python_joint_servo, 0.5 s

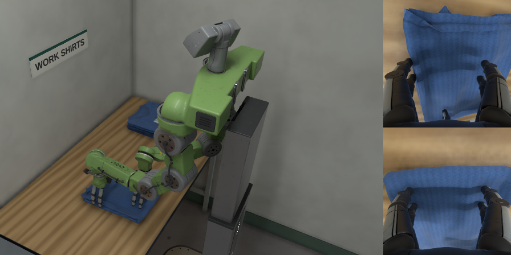R joints -44 -21 25 91 140 118 95, 296 11 836, 0 0 -100, 0 100 0, 126, tips 18 -74 147, 18 74 146, -18 74 146, -18 -74 146. L joints -9 -10 41 60 158 107 -115, 469 85 842, 0 -21 -98, 0 -98 21, 126, tips 18 74 147, 18 -74 146, -18 -74 147, -18 74 146. Torso joints 829. Base. Camera -308 1130 2195, 27 -76 -59, -91 -40 9
right.servo_j([-0.770, -0.358, 0.442, 1.587, 2.451, 2.053, 1.651])
right.gripper.move(0.126)
right.move_thumb(0.018, -0.074, 0.147)
right.move_index(0.018, 0.074, 0.146)
right.move_middle(-0.018, 0.074, 0.146)
right.move_ring(-0.018, -0.074, 0.146)
left.servo_j([-0.154, -0.179, 0.711, 1.045, 2.754, 1.871, -2.011])
left.gripper.move(0.126)
left.move_thumb(0.018, 0.074, 0.147)
left.move_index(0.018, -0.074, 0.146)
left.move_middle(-0.018, -0.074, 0.147)
left.move_ring(-0.018, 0.074, 0.146)
torso.move(0.829)
base.move(0.000, 0.000, 0.000)

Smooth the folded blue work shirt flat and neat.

right.servo_j([-0.774, -0.342, 0.421, 1.563, 2.463, 2.019, 1.673])
right.move_index(0.018, 0.073, 0.146)
right.move_middle(-0.018, 0.073, 0.146)
right.move_ring(-0.018, -0.073, 0.146)
left.servo_j([-0.160, -0.168, 0.695, 1.035, 2.765, 1.848, -1.997])
left.move_index(0.018, -0.073, 0.146)
left.move_middle(-0.018, -0.073, 0.147)
left.move_ring(-0.018, 0.073, 0.146)
